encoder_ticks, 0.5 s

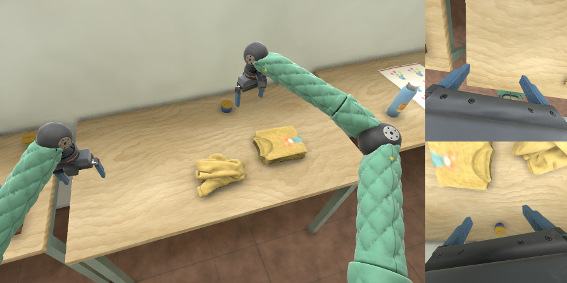R joints 105 35 -87 76 -81 104 -155, 915 -221 1033, 0 0 -100, -29 96 0, 110. L joints 82 65 -57 107 94 -115 43, 696 444 991, 0 0 -100, 0 -100 0, 110. Torso joints 454. Base. Camera 153 115 1725, 63 -14 -77, -23 -97 0
3239,2445,1061,2910,1122,3227,287,110,2981,2786,1401,3271,3122,736,2532,110,454,0,0,2048

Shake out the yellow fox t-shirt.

3240,2447,1061,2913,1122,3227,288,110,2982,2787,1401,3272,3123,735,2533,110,454,21,-5,2082
